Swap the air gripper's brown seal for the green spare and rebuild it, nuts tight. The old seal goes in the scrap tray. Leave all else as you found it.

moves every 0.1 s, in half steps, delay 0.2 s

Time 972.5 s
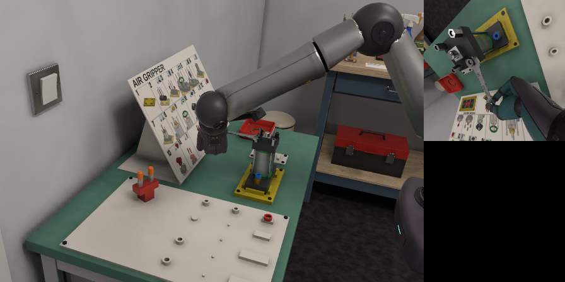C527 R513620490498514599511599487000t515541624i516554625m506545563r490543556l478542551e582539442

R514500516500514500500
R514498516502514500500
R514498516502516500500t501511496
R514498516500516500500
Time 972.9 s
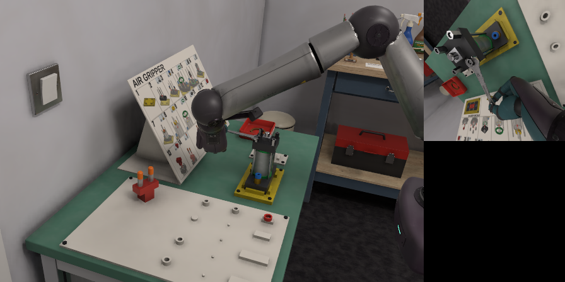C527 R514620492506513599509599486000t514541624i516554625m506545563r490543556l478542551e581541442

R514498514500516500500
R514500514500514500500
R512500514500512498500e490510499
R511498511500510500500
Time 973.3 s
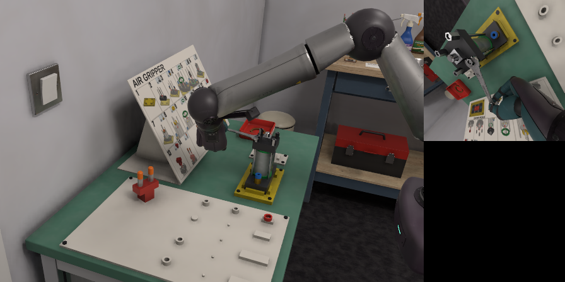C527 R516620494514513598508599486000t515542624i516554625m506545563r490543556l478542551e579542443

hold
hold
hold
hold
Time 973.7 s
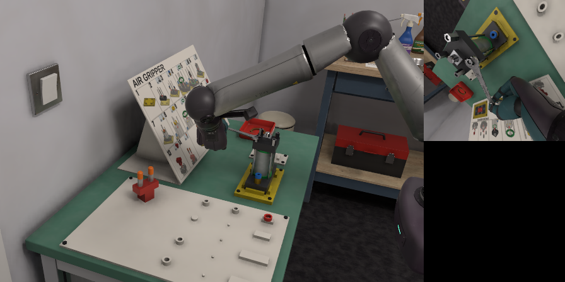C527 R517620495518513597508599485000t515542624i516554625m506545563r490543556l478542551e579543443

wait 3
R502500500500492498500
R496500498500486500500
R490498497500484500500
R486492498502484502500
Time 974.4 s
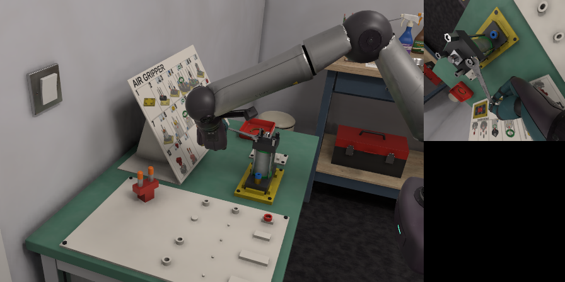C527 R516620495516513598508599486000t515541624i516554625m506545563r490543556l478542551e579543443

R484480502503488506500
R483468508505492509500
R481460506505492511500
R482460498505490511500
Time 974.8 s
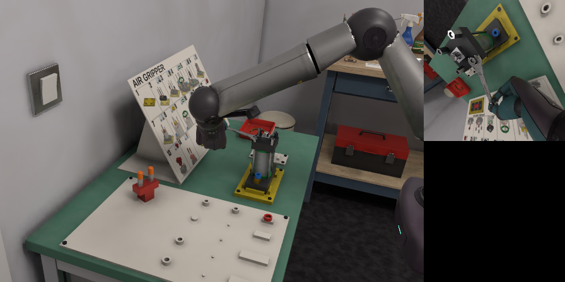C527 R514618495509512599507599488000t516541624i516554625m506545563r490543556l478542551e580541442

R482468484503478508500
R481480471501466506500
R481490461500458502500
R481494457500452502500
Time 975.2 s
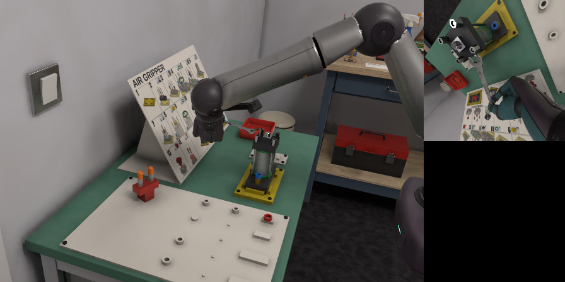C527 R510613493499510600503599490000t516542624i516554625m506545563r490543556l478542551e584538441

R484496454500450500500
R486498450500450500500
R489498448500450500500
R493498447500450500500
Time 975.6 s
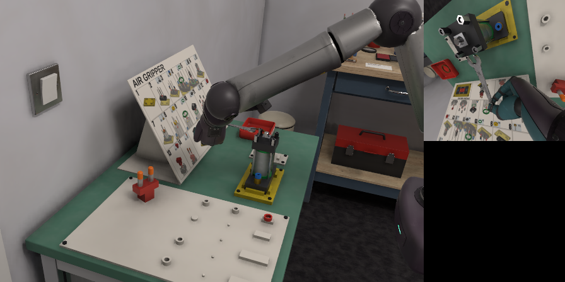C527 R506612486473510596505600492000t516542624i516554625m506545563r490543556l478542551e590533439

R497500447500448500500
R499500445498448500500
R503500446498448500500
R507500448498450500500
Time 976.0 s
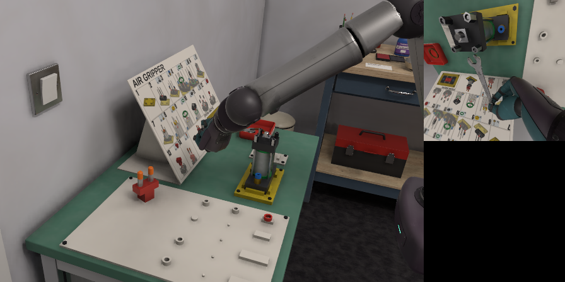C527 R503612477447509584507600494000t516542624i516554625m506545563r490543556l478542551e597528438

R511500449500450500500
R512502451500452500500
R514504455500456500500
R515510462500464500500
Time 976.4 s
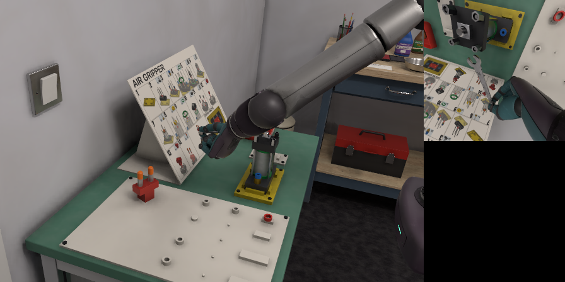C527 R503612467426510567509600495000t516542624i516554625m506545563r490543556l478542551e604524437

R511520475500476500500
R508532487
R503528494
hold
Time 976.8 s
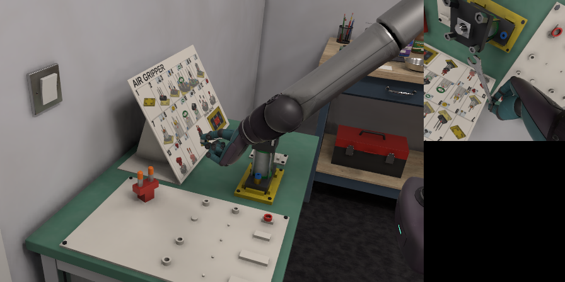C527 R504615462417509554509600497000t516542624i516554625m506545563r490543556l478542551e607522437

hold
hold
hold
hold
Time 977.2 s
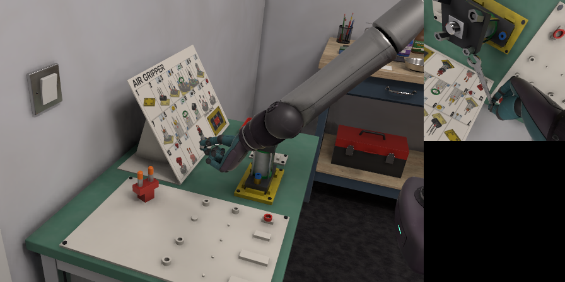C527 R504618462416510554509600497000t516542624i516554625m506545563r490543556l478542551e606523437

hold
R508500501
R514500500
R518500502t499511496
R519498507
R517498508
R517498510
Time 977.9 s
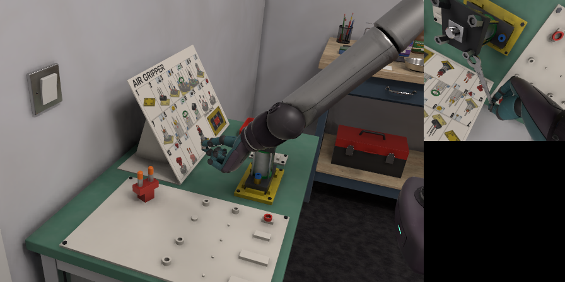C527 R506618462416510554509600497000t515542624i516554625m506545563r490543556l478542551e607523436

R513498508
hold
hold
hold
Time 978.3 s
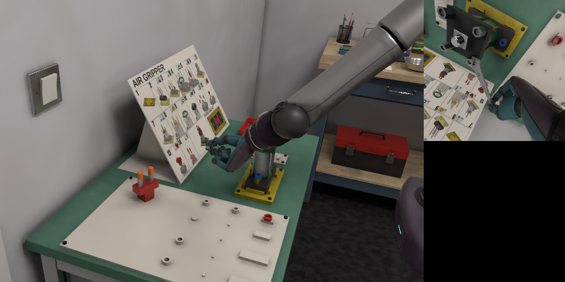C527 R508618463416510554509600497000t515542624i516554625m506545563r490543556l478542551e608522436

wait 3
R502500502500500498500
R501504504501502496500
R499508506503504492500
R499510508503508492500
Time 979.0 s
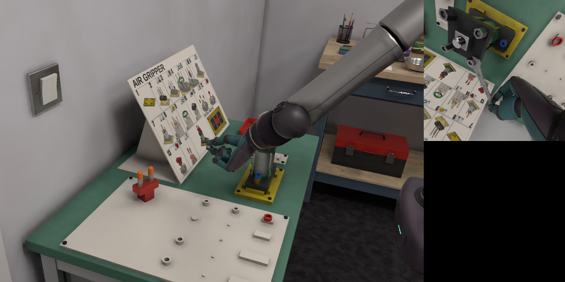C527 R508618463416510554510599497000t515542624i516554625m506545563r490543556l478542551e608522437

R499510508503508490500
R499510508503510492500
R499506510503512494500
R498502512502514496500
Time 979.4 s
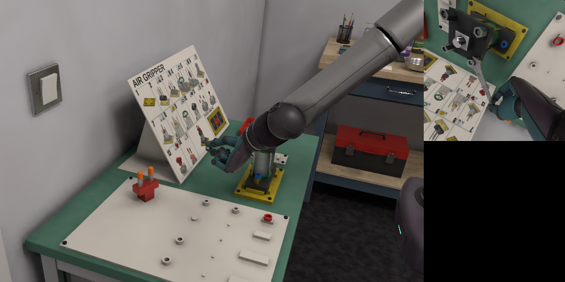C527 R507620464419513557514599498000t515542624i516554625m506545563r490543556l478542551e605523437

R498500514502514498500
R498498516500514500500
R498498516500516500500
R498498518500516500500
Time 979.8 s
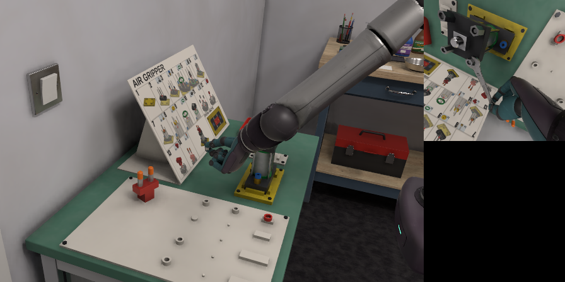C527 R507620466423514563516599498000t515542624i516554625m506545563r490543556l478542551e602525437

R497498520500516500500
R499498520500516500500
R499498522500516500500
R499498522500516500500
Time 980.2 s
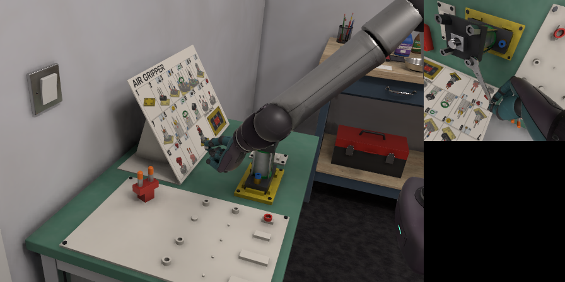C527 R507620468429514569516599497000t515542624i516554625m506545563r490543556l478542551e600526437

R499498522500516500500
R499498522500516500500
R501498522502516500500
R501496522502516500500
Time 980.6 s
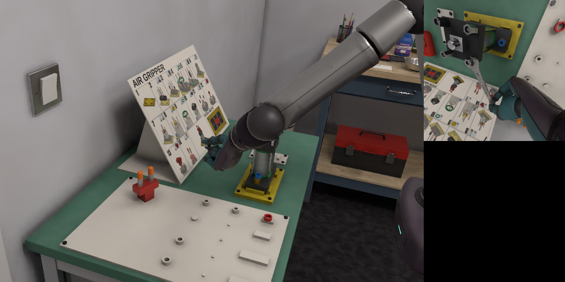C527 R506620470435514575516599495000t514542624i516554625m506545563r490543556l478542551e598527437

R501496520500516500500
R501498522500516500500
R501498522500516500500
R503498523502516500500
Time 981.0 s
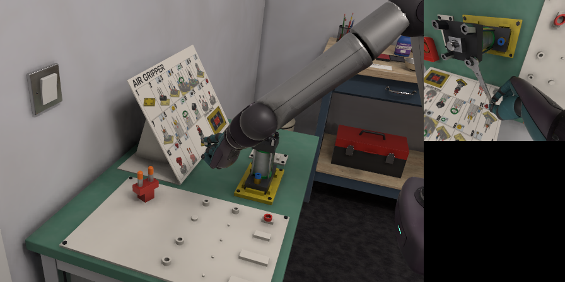C527 R506620473441514580516599494000t514542624i516554625m506545563r490543556l478542551e596528438

R503496523502516500500
R503498523500516500500
R505498523500516500500
R505498523500516500500
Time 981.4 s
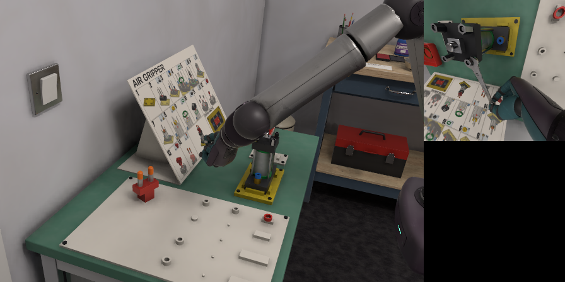C527 R506620475448514584515599493000t514542624i516554625m506545563r490543556l478542551e593530438

R505498525502516500500
R505498525502516500500
R507496525502518500500
R507496523500516500500
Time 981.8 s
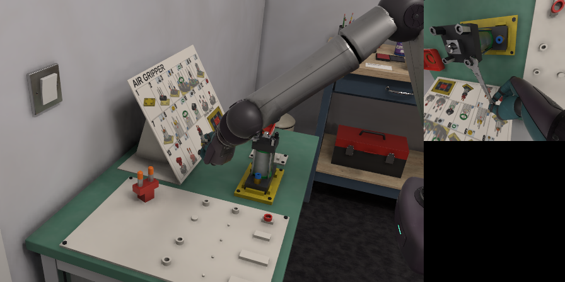C527 R507620477455514588514599492000t514542624i516554625m506545563r490543556l478542551e591531438

R507496523500516500500t501511496i502488496
R507498523500516500500
R509498525500518500500
R509498523502516500500
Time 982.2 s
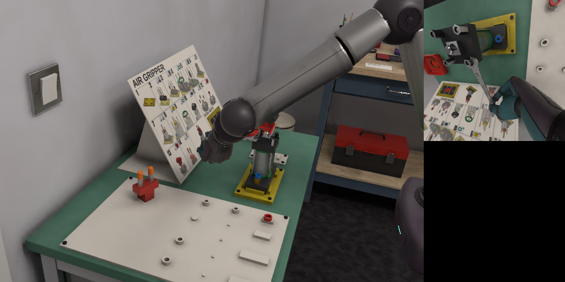C527 R507620480462514592513599491000t514542624i516555625m506545563r490543556l478542551e590533438

R509498523502516500500
R509496523502516500500
R509498523500516500500
R502498500500498500500
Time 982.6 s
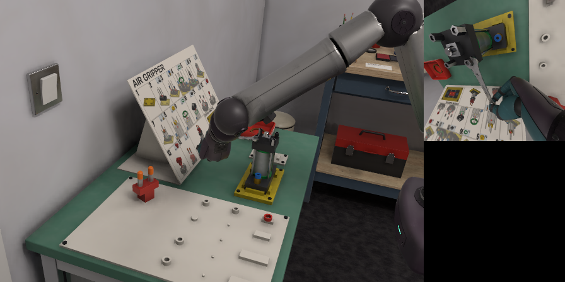C527 R508620482470514594512599490000t514542624i516555625m506545563r490543556l478542551e588534439

hold
hold
hold
hold
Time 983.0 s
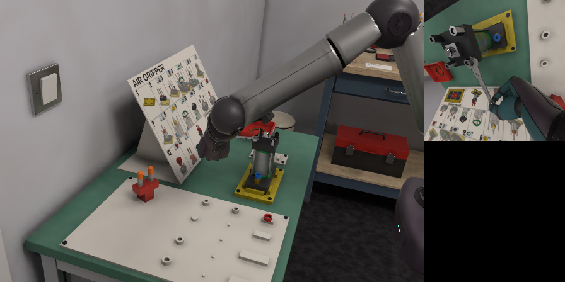C527 R508620483471514595512599489000t514542624i516554625m506545563r490543556l478542551e588534439

hold
R505498509500504500500t501509497i502489496
R508498513500508500500t501507498i501491497
R508500513500508500500
Rt502509497i502490496
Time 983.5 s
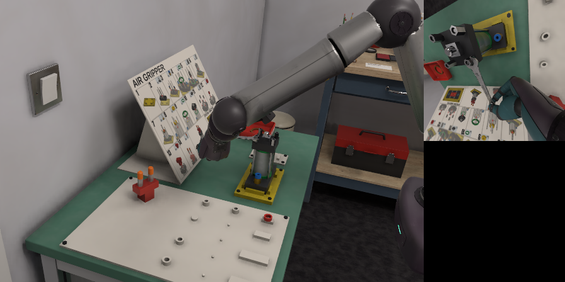C527 R508620483471514595512599490000t515542624i516554625m506545563r490543556l478542551e587534439

R507498509t502510496i502488495
Rt502512496i502487495
hold
hold
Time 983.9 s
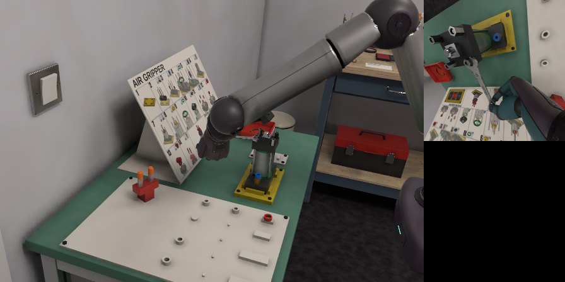C527 R508620483474514595512599489000t514542624i516555625m506545563r490543556l478542551e587535439

Rt502511496
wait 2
R507498511500502500500
R508498515500504500500
R510500519500506500500
R510500519500508500500
R510498519500510500500
R510498519500510500500
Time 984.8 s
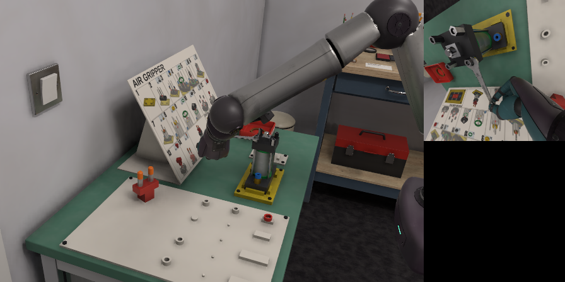C527 R509620484475514596512599489000t514542624i516555625m506545563r490543556l478542551e587535439

R510498519500510500500
R510498519500510500500
R510498517502510500500
R510498517502512500500
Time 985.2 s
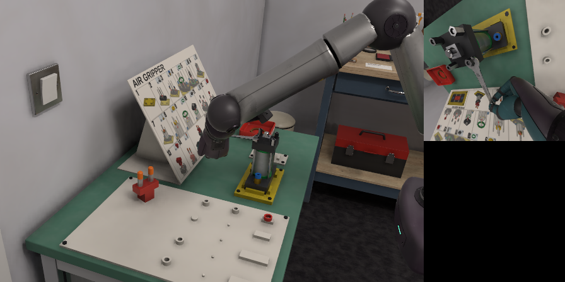C527 R509620486479514597511599488000t514542624i516555625m506545563r490543556l478542551e586536440

R510498517500512500500
R512498518500510500500
R512498520500510500500
R512498520502510498500
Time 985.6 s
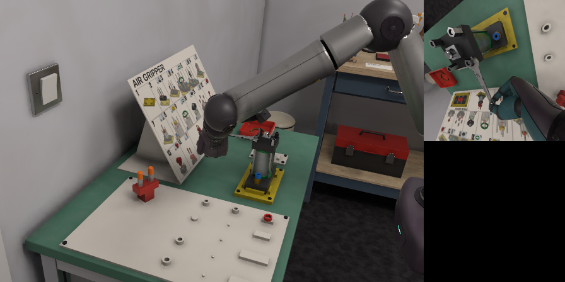C527 R510620487485514598510599487000t514542624i516555625m506545563r490543556l478542551e585537440

R512498520500510498500
R512498518500510500500
R512498518500510500500
R512498518502512500500
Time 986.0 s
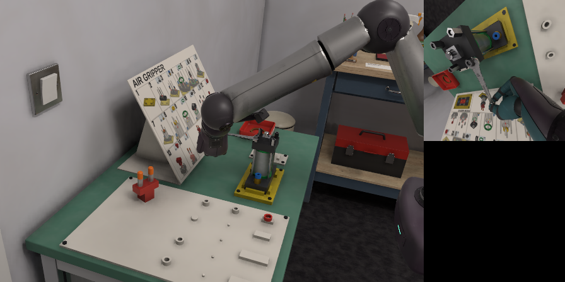C527 R511620488489514598510599487000t514542624i516555625m506545563r490543556l478542551e584538441

R512498518502512500500
R512498518500510500500
R512498518500510500500t503511496
R512498518500510498500
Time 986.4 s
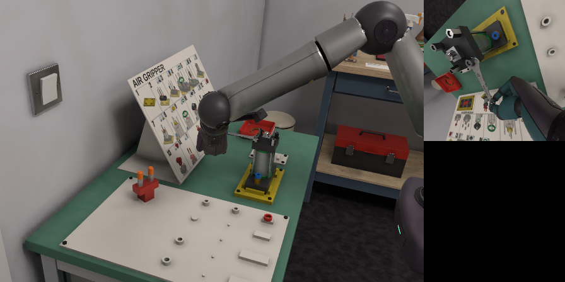C527 R512620490494514599509599487000t514542624i516555625m506545563r490543556l478542551e583538441

R512498516500510498500
R512498516500510500500
R512498516502510500500
R514498518502512500500
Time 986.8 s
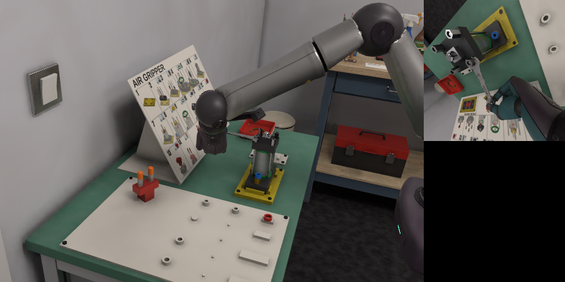C527 R512620491499514599509599486000t514542624i516555625m506545563r490543556l478542551e582539442

R514498516
R512498516500510500500
R514498516500510500500
R514498518500512500500
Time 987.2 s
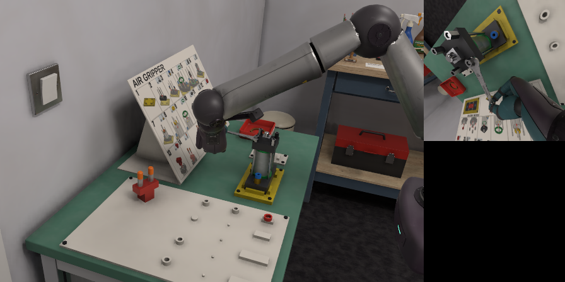C527 R513620492504514599508599486000t514542624i516555625m506545563r490543556l478542551e581540442

R514498518500512498500
R516498518500512498500
R502498500500498500500
hold
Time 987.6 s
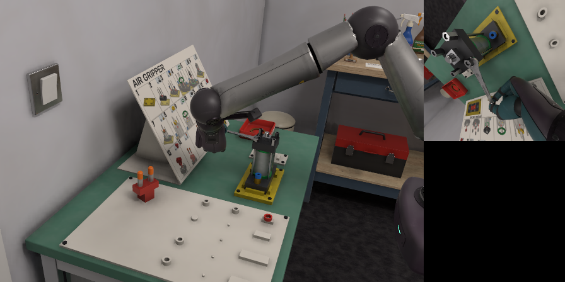C527 R514620492509514599507599485000t514542624i516555625m506545563r490543556l478542551e580541442

hold
hold
hold
R504498502
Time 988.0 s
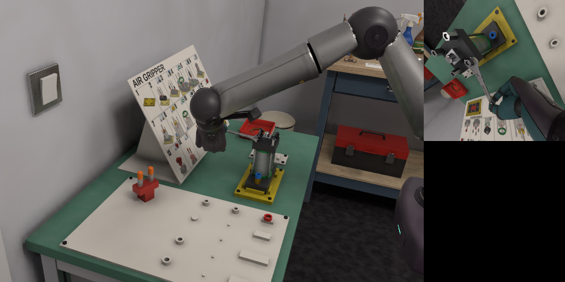C527 R514620492508514599507599485000t515542624i516554625m506545563r490543556l478542551e581541442

R505498505500502500500
R509498509500506500500
R511498511502508500500
R511498511
hold
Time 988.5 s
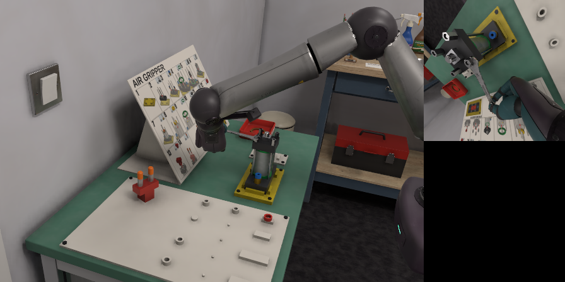C527 R514620493509514599507599485000t515542624i516554625m506545563r490543556l478542551e580541442

hold
hold
Rt504511496
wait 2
R509500509500502498500
R513500512500504498500
R514500516500506498500
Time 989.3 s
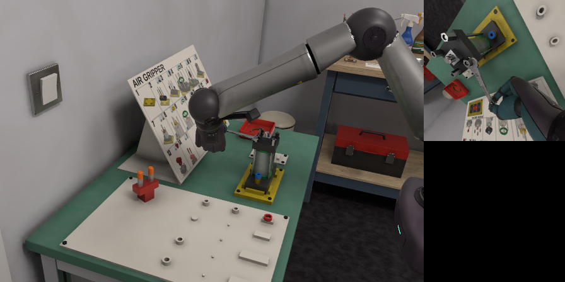C527 R514620493511514598506599486000t515542624i516554625m506545563r490543556l478542551e580542442

R516498518500508498500
R516498518500510498500
R516498518500510498500
R516498516500510500500
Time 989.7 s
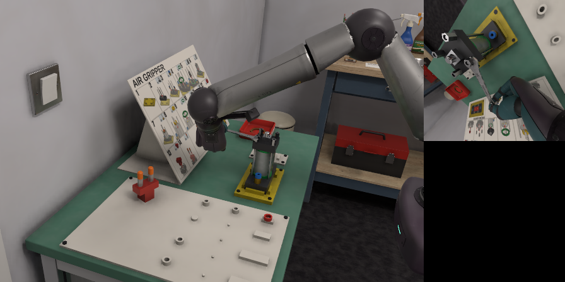C527 R515620494514514598507599485000t515542624i516554625m506545563r490543556l478542551e580542443

R516498516500510500500
R516498516500510500500
hold
R512498514502506500500
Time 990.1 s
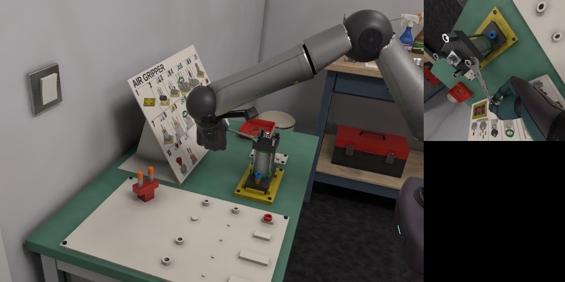C527 R517620495518514597506599485000t515542624i516554625m506545563r490543556l478542551e579543443

hold
hold
hold
hold
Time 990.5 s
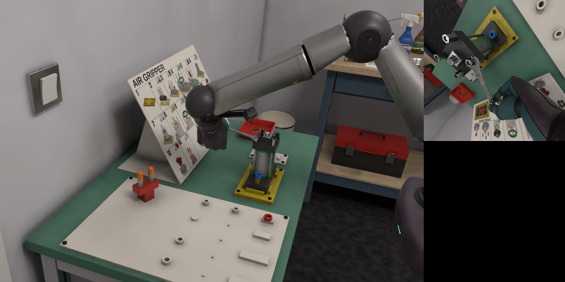C527 R517620495521514597506599485000t515542624i516554625m506545563r490543556l478542551e579543444

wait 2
R504500502500494498500
R498498500500488500500
R492496499500486500500
R486490500502486502500
R483478504503490506500
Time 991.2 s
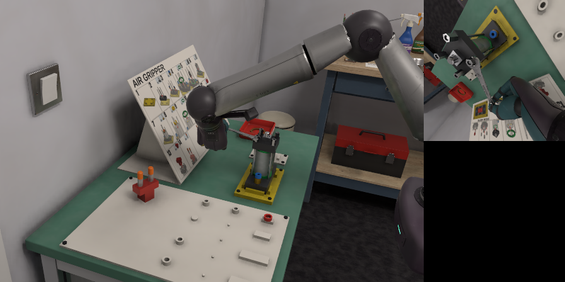C527 R516620495516513598506599485000t515542624i516554625m506545563r490543556l478542551e579542443

R483466508505492509500
R483460508507494511500
R482460502507490511500
R481468488505480509500
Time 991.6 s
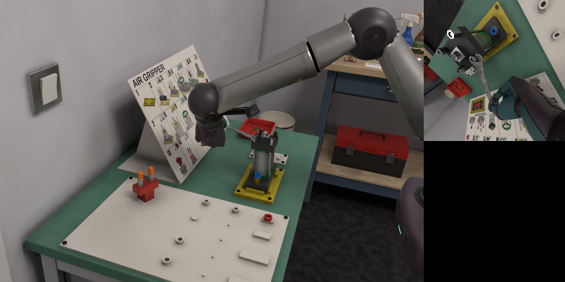C527 R514616495511512599504599488000t517542624i516554625m506545563r490543556l478542551e581541443

R479478475501468506500t500510496
R479488463500458502500
R479494457500452502500
R482496453500450500500
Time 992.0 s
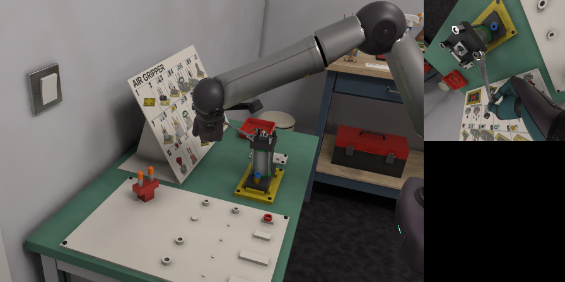C527 R510612492497510599502599490000t518542624i516554625m506545563r490543556l478542551e584537441

R483496447500448502500
R483498441498448500500t497510496
R488498438498448500500
R492498436498448500500
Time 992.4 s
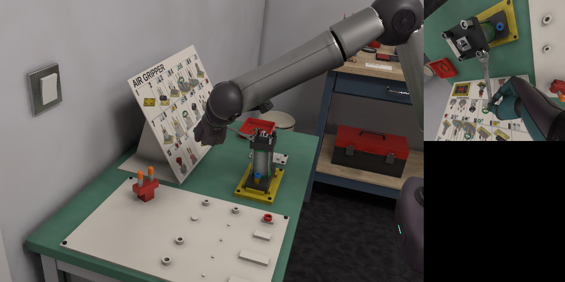C527 R506612486470509595504600491000t519542624i516554625m506545563r490543556l478542551e591532439

R496498437498446500500
R500500439498446502500
R502500440498448502500t496510496i503486494
R506500440498448500500
